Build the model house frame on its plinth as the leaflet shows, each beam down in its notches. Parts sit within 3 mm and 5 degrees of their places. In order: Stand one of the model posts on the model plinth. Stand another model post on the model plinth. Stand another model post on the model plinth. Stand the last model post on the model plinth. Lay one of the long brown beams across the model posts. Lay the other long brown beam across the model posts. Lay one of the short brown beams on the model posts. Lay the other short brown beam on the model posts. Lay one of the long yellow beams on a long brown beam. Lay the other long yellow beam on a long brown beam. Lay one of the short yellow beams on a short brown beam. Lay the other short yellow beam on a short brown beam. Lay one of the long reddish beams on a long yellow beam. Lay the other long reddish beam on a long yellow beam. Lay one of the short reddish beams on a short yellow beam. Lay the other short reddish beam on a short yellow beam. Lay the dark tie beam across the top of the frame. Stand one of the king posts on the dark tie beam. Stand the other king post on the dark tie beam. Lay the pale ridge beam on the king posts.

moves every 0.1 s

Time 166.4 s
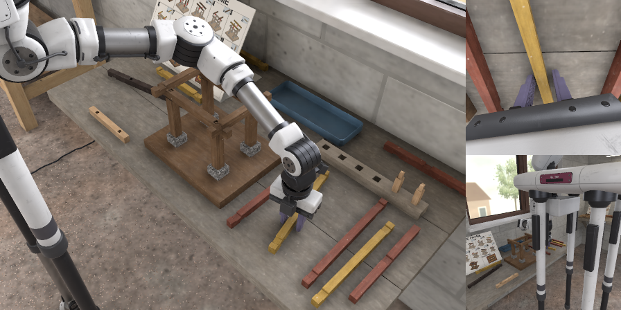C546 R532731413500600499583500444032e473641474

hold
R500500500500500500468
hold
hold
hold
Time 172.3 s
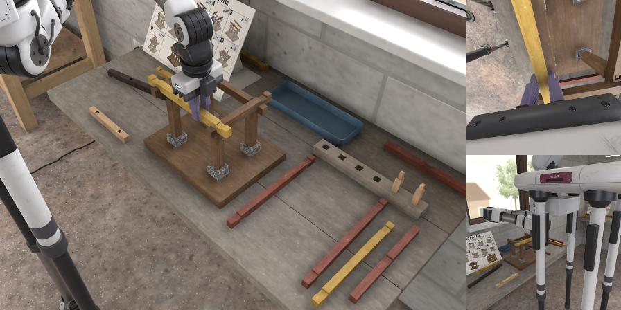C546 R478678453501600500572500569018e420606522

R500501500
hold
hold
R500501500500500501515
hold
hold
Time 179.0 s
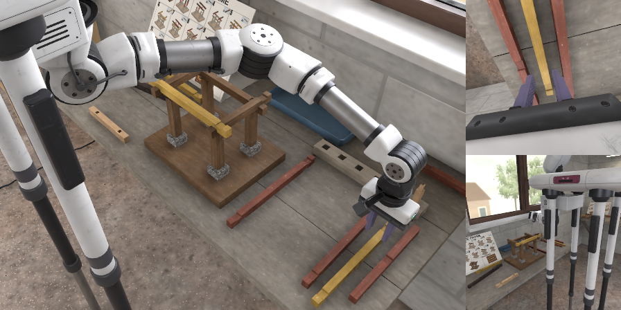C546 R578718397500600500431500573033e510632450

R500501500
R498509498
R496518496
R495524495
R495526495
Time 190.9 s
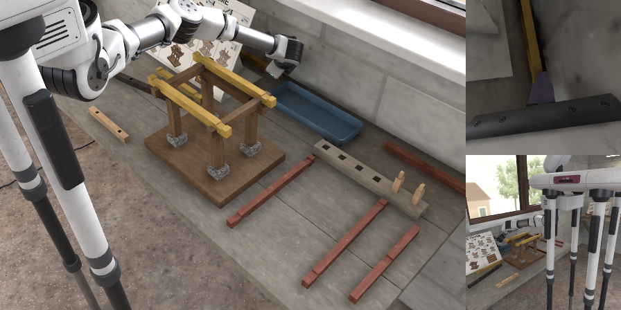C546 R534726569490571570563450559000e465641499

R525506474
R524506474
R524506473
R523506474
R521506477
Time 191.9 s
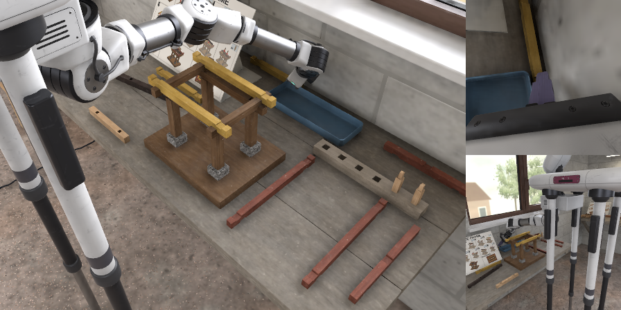C546 R548721552493573568563451560000e474639494

R492490499492505495500
R491494502490505494500
R491496504489505493500
R490496505489506494500
R490497505489506494500
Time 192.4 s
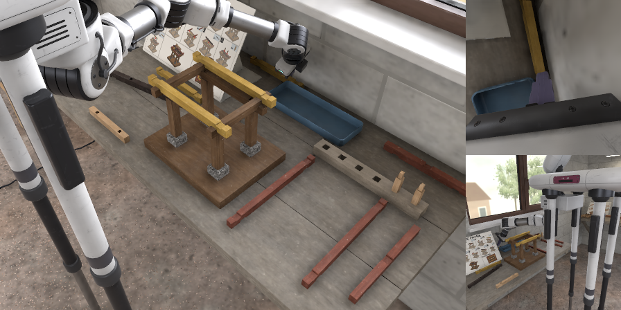C546 R542718554508585552565456562000e458633503

R490498505489506494500
R490498505488506495500e473504507
R490498505489505496500
R490498506490505496500
R492499505492504497500
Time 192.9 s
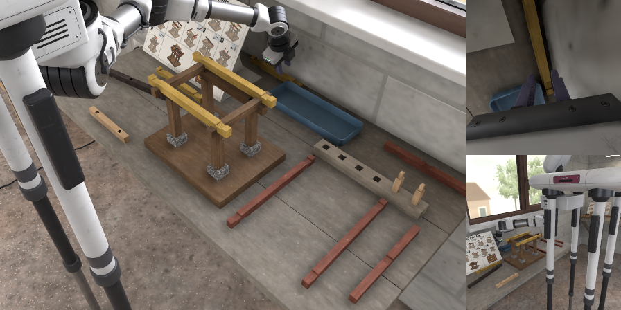C546 R537717557520592533567463564029e446635507

hold
hold
hold
hold
R503514505
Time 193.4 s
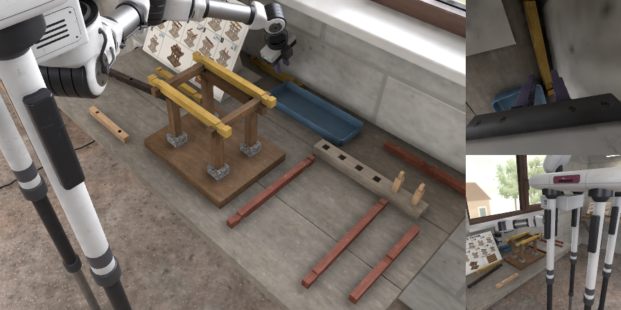C546 R537717557520593532568463564029e444635508

R506527510
R507529510
R505522509
R502512505
hold
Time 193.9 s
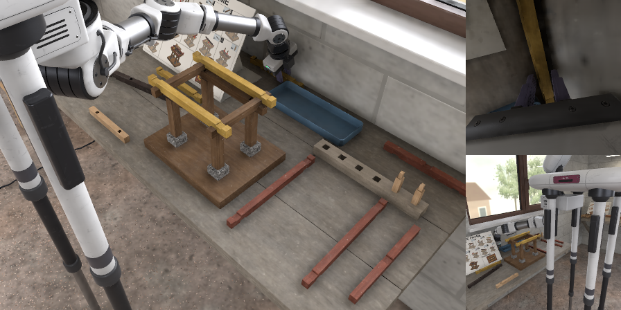C546 R539729561520593531568464564029e452643504

hold
R500500500500500500471
hold
hold
hold
hold
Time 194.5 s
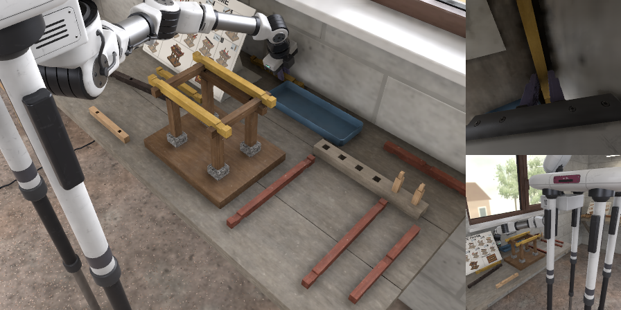C546 R539728561520593532568463564018e452642504

hold
R500503500
R499496499
R497489497
R496482497
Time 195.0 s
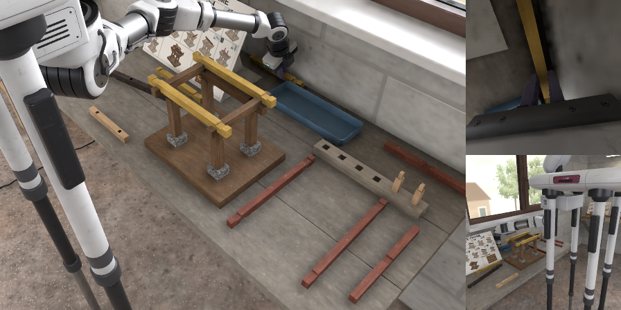C546 R538725561520593532568464564017e450641505

R496480497
R498487498
hold
R500500499
hold
R500498498
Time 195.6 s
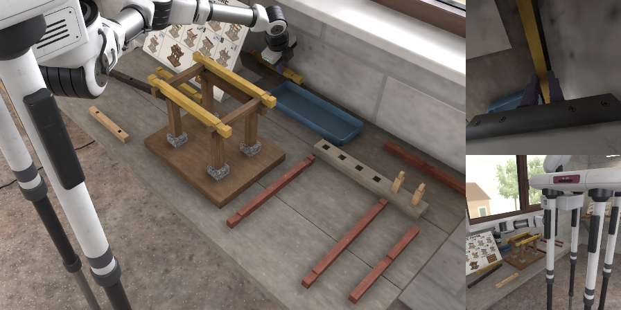C546 R538720560520593531568464564017e447637506

R503491488500498500500
R507483476499496500500
R509476466499492501500
R509472460498488502500
R511472458497486503500
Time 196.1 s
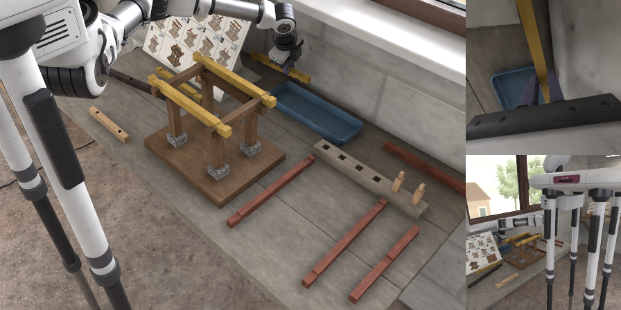C546 R541711546516593532560465572017e447630507

R512472459496485503500
R512472459496484502500
R512471459496484502500
R511472459496484502500
R511472459496484502500
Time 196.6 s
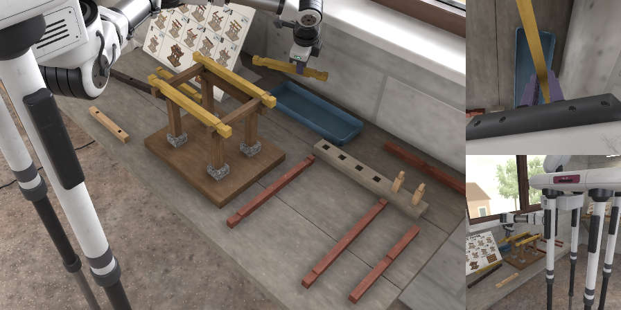C546 R547695524503596528537473589017e456621505

R510472458496484502500
R510472458496484501500
R509472458496484501500
R507471458496484501500
R503471459496484501500
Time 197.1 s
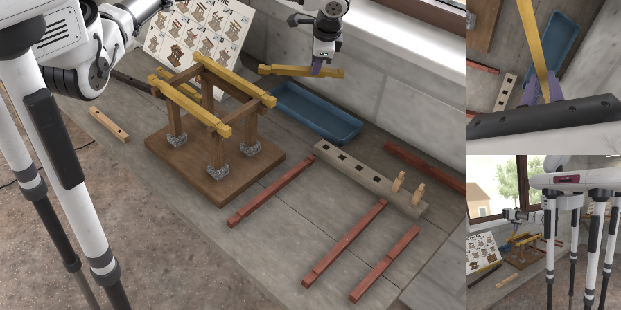C546 R552680501494598521509480598017e466614501

R499471460496484500500
R494471460496484500500e504492497
R489471461496484500500
R481471465496484500500
R473471470496484500500e483479505
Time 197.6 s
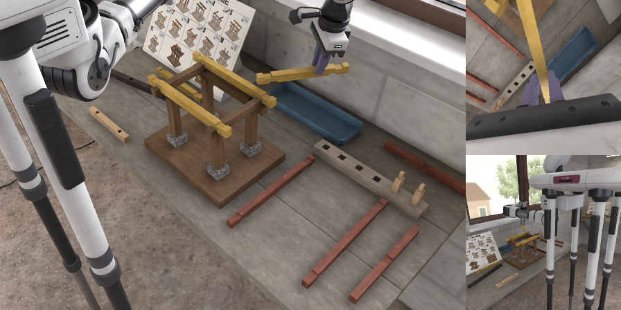C546 R547664480489599511479487597017e467609500

R467474474496483499500e477473506
R464477476496483499500e471478508
R460480478495484499500
R457484480495484499500
R455493481496484499500
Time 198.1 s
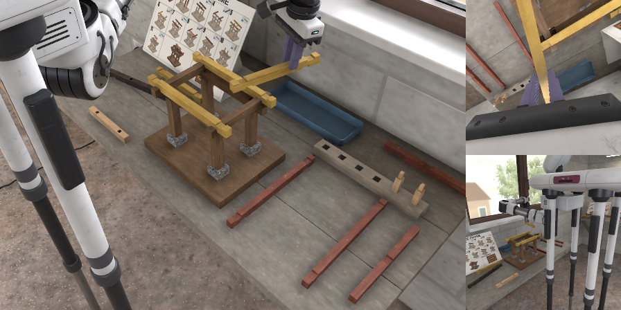C546 R527652467490600501450494587017e451599504

R456504482496484499500
R465522486497486498500
R476537491497489498500
R487538495498493499500
R494530497499496500500
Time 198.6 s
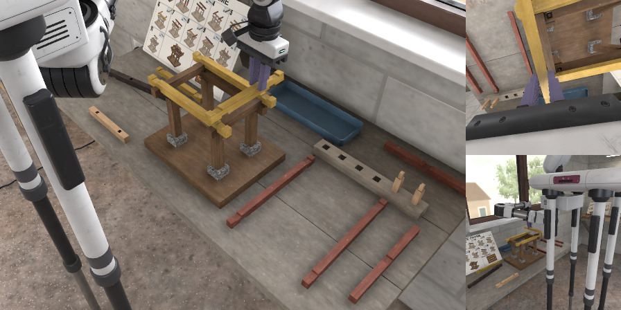C546 R511664460494600494432500573017e436603508

R498517499
hold
hold
hold
R500502500
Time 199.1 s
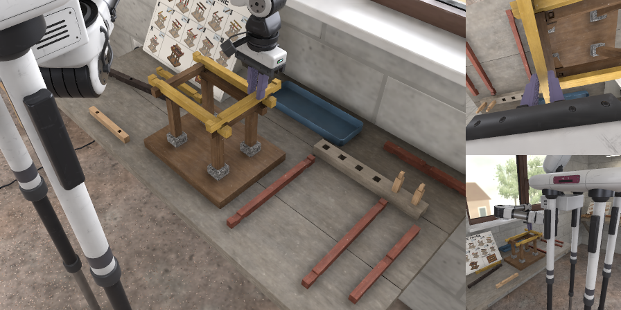C546 R510668460494600494431500572017e436605509

R499504501
R499506501
R500507500
R500507500
R500506500
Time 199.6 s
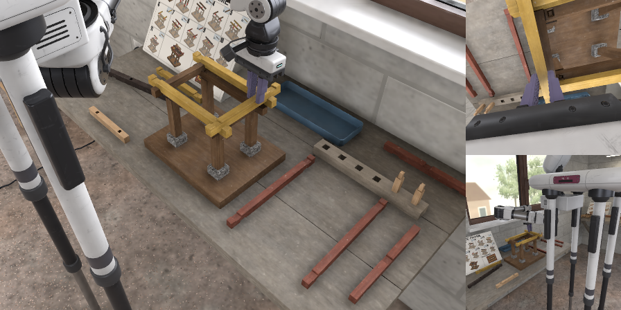C546 R510672460494600494431500572017e436607509

R500504500
hold
hold
R500502500500500500515
hold
hold
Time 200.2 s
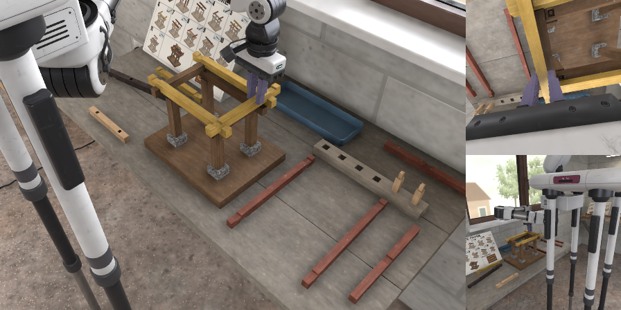C546 R510672460494600494431500572017e436607509

hold
hold
hold
R500493501e498502501
R501480504500501500500e497495500
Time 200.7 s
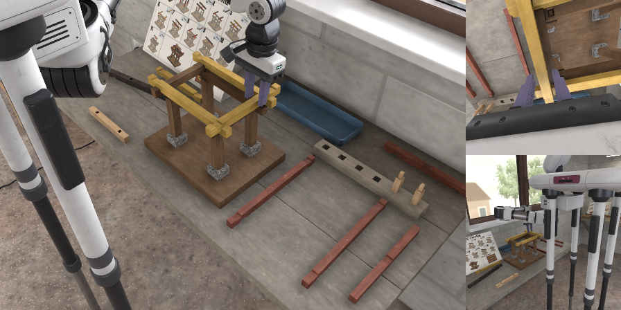C546 R510671460494600494431500572032e436608509

R503479516500504499500
R506491534500508499500
R507503545500512500500
R507509547501515500500
R504511545501517499500
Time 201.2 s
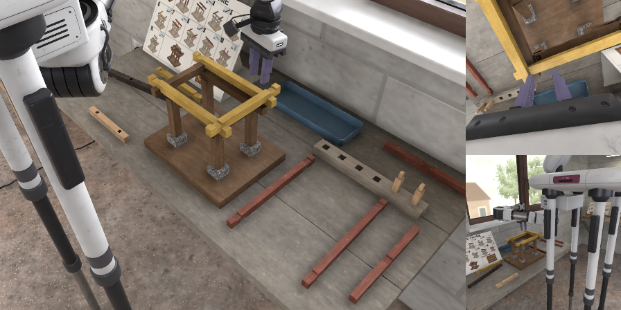C546 R513668478493600495444500583032e431608510

R499512544501518499500
R493514543501518499500
R487516542501518499500
R482515540501518499500
R478515537501518499500
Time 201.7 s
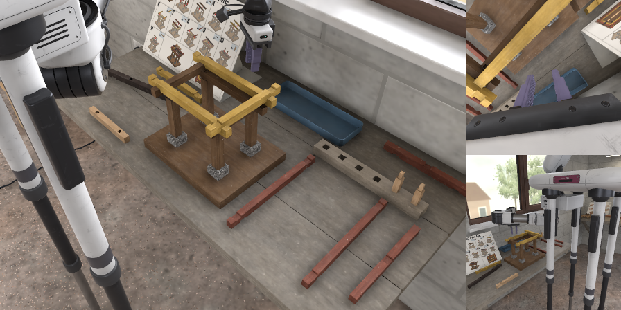C546 R508676501494600498475500597032e422613510

R475514534500518498500
R473514532500518499500
R471514531500518499500
R469514529500518499500e470510495
R467514528501518499500e468509493
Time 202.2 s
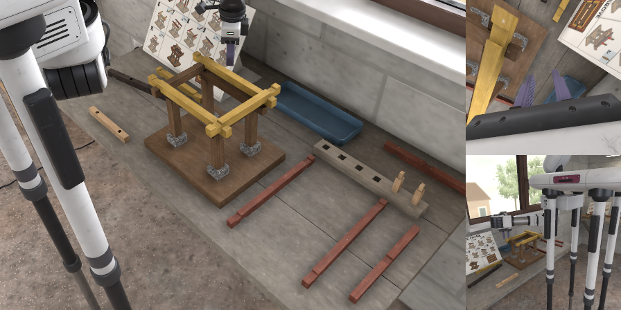C546 R493683519496600500509501600032e406618509

R467515527500518499500e470509493
R467516527500518499500
R468515526500518499500
R468517525500518499500
R468519525500518499500
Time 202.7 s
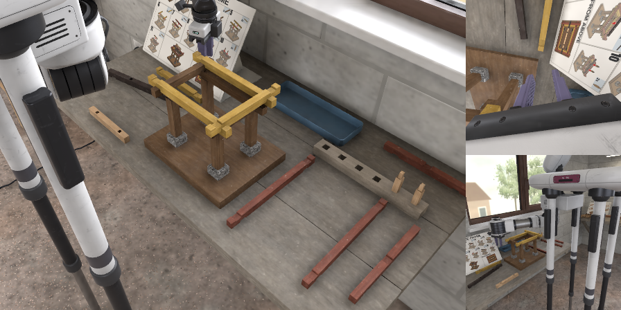C546 R477691532498600501539500592032e391622504

R468522524500518499500
R470525523500518499500
R475531520500517500500
R479538516500514500500
R486538512500511500500
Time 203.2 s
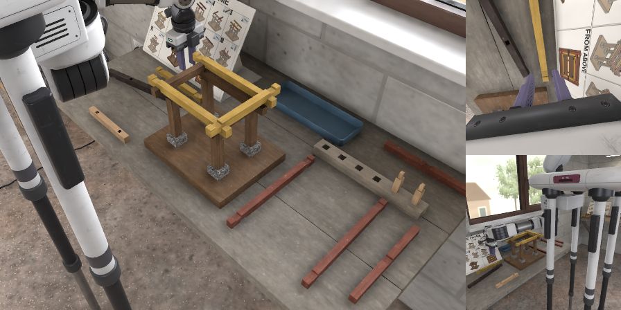C546 R461708544500600500568500573032e384629501

R493533506500507500500
R497522502500503500500e502516499
R499510500e500509499
hold
hold
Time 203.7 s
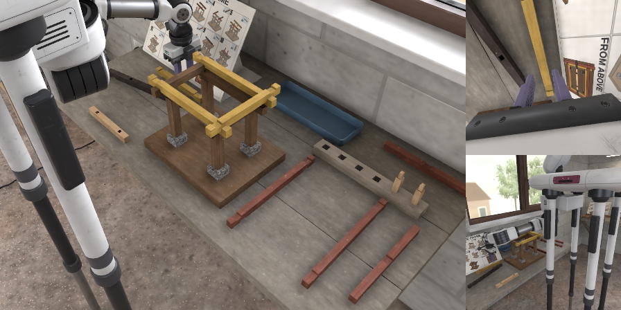C546 R458718546500600500572500569032e384635500

hold
R500515499
R501530499
R501533499
R501526499
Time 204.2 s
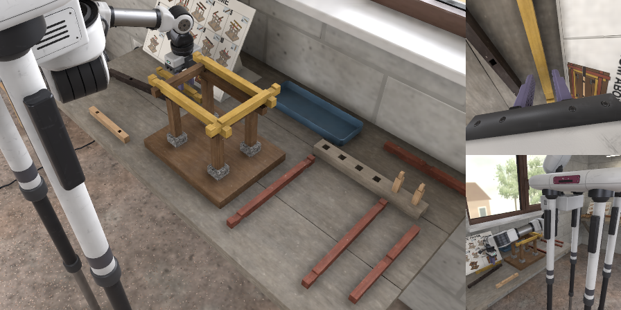C546 R459728546500600500572500569032e386640500

R500514500
hold
hold
R500499500500500500468
hold
hold
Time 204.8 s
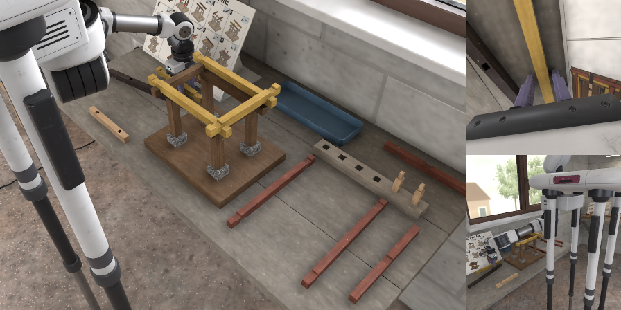C546 R459731546500600500572500569025e387642500

hold
hold
hold
R500499500
R500492501
R500485501
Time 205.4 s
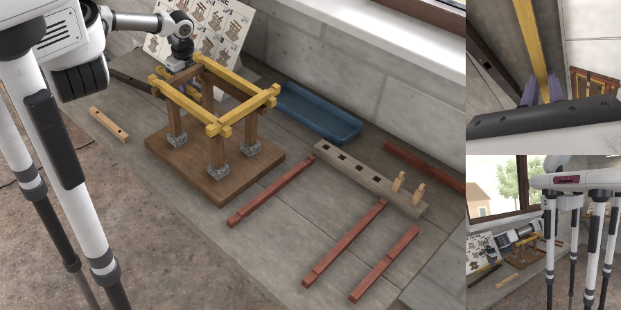C546 R459729546500600500572500569017e387641500

R500481501
R500481500
R500488500
R501496500
hold
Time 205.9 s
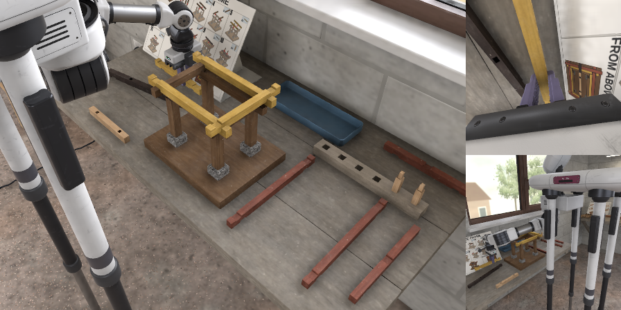C546 R459723546500600500572500569017e386637500

hold
R500486500500496500500
R500472500500491500500
R500468499500487500500
R501471497500484500500e494491498
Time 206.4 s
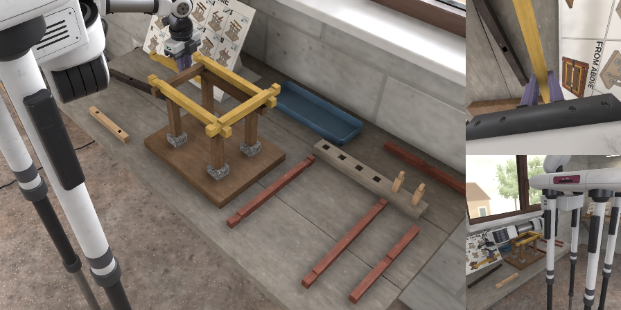C546 R459712546500600500561500579017e384632500

R501471497500483500500e494491498
R501471496500483500500
R500472495500482500500
R500472495500482500500
R501472494499483500500
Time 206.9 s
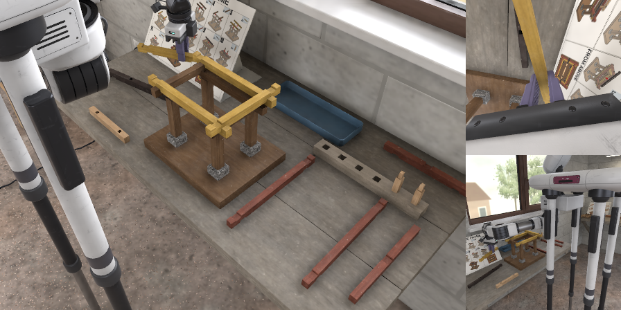C546 R459696543500600500532500595017e381626499

R502472493500483500500
R502474490500482500500
R502474488500482500500
R503476486499483500500
R504477485499483500500
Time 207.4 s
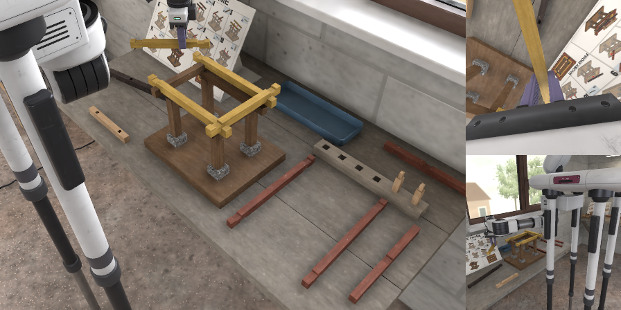C546 R461682537501600500499500600017e379618498

R505479483500483500500
R505481481500483501500
R505484478499482500500
R505486476500482500500
R505489474500483500500
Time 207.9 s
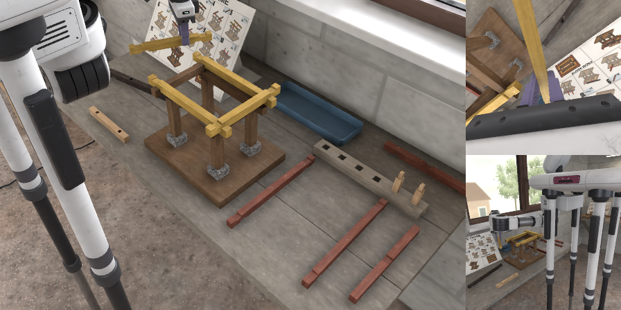C546 R463673525500600500466500594017e378612497

R506490473500483500500
R507491473499482500500e499495499
R506492473499482500500e501497500
R506493472500483500500
R507495471500484500500
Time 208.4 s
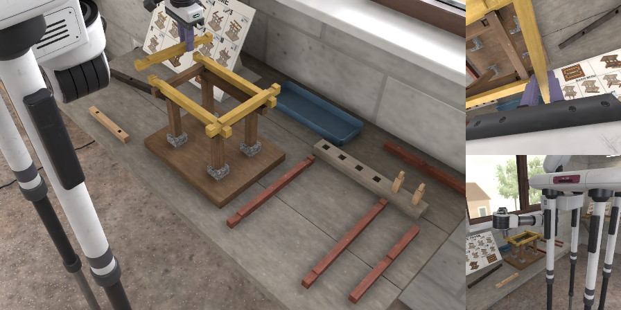C546 R466669512500600500440500580017e377609496

R506503475499488500500
R504510482499493500500
R502508490
R501503497
R501500500500500500500
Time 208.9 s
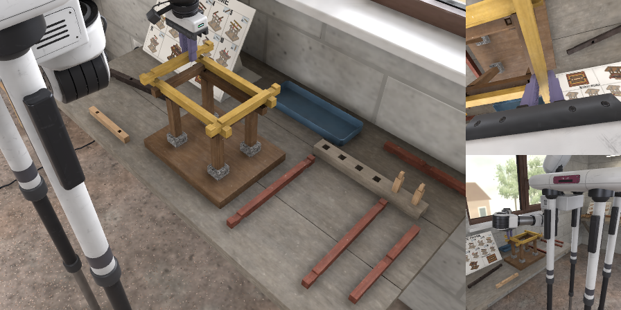C546 R468671504500600500431500572017e378609497

hold
R500500500
R500502500
R501504500
R501506500
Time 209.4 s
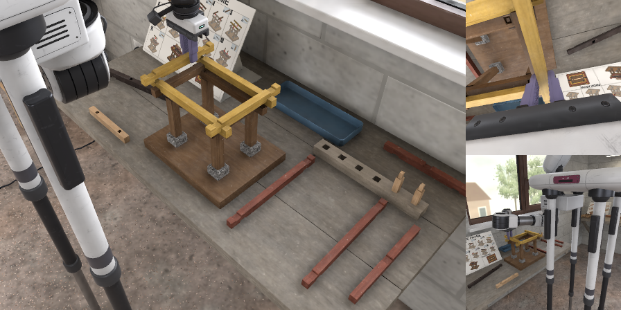C546 R469672504500600500431500572017e378609497

R500506500
R500506500
R500506500
R500504500
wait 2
R500501500500500500515
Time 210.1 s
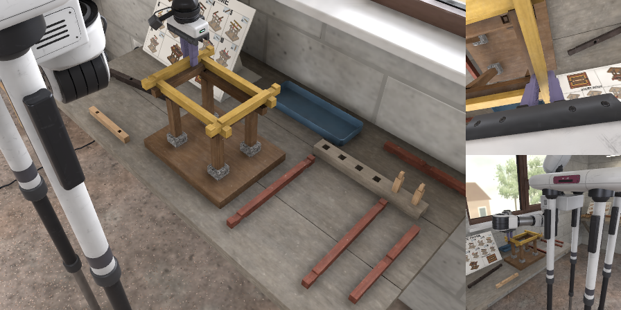C546 R469675504500600500431500572017e379610497

hold
hold
hold
hold
hold
R500494500
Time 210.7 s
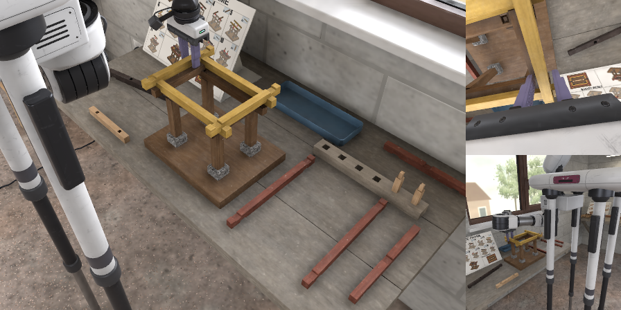C546 R469675504500600500431500572032e379610497

R500482500
R499474500
R499472499
R500479500
R500490500
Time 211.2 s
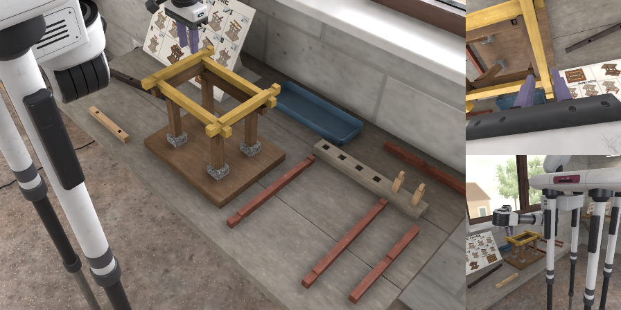C546 R468664503500600500431500572032e378605496

hold
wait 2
B499499500
B497495500
B495488500
B492481500
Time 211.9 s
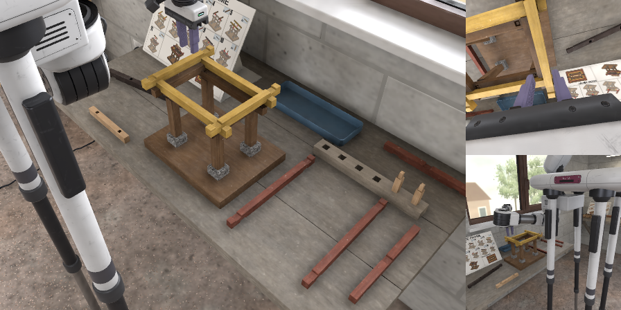C546 R469663501500600500431501572032e379604494

B490476500
B488471500
B486467500
B484463500
B483461500
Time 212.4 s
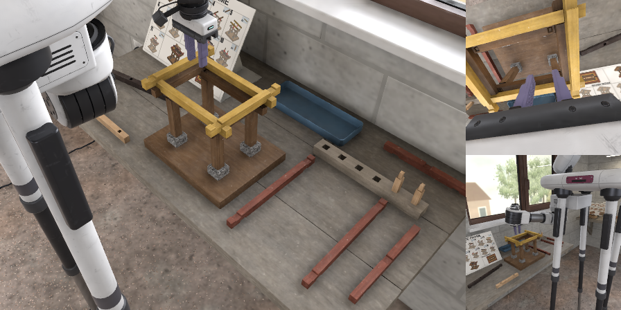C546 R476663485500600500431500572032e385604477

B482459500
B482459500
B482460499
B483461499
B484463500
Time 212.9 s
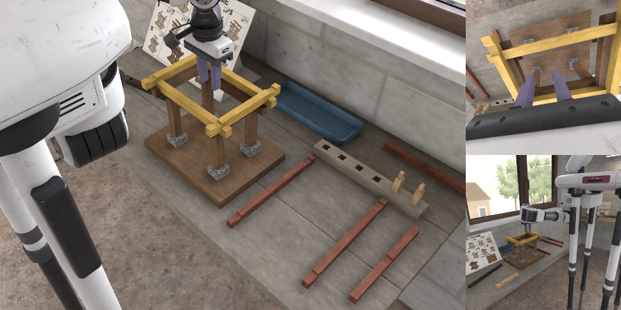C546 R484663462500600500431500572032e394604455

B486467500
B487471500
B489476500
B492481500
B495487500
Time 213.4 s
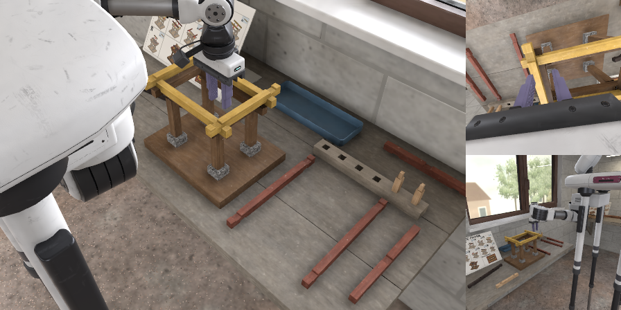C546 R489663447500600500431500572032e400604439

B498494500
hold
hold
hold
hold
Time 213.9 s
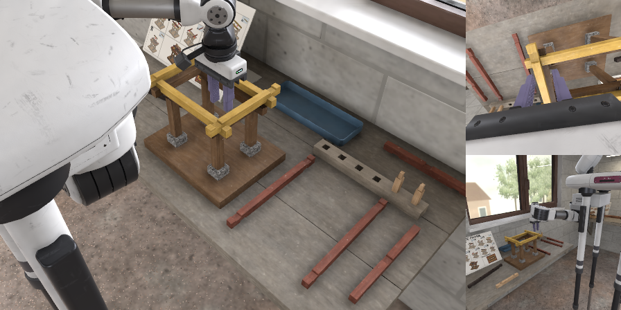C546 R490663445500600500431500572032e400604438

hold
hold
R512498496
R526498491
R537508487
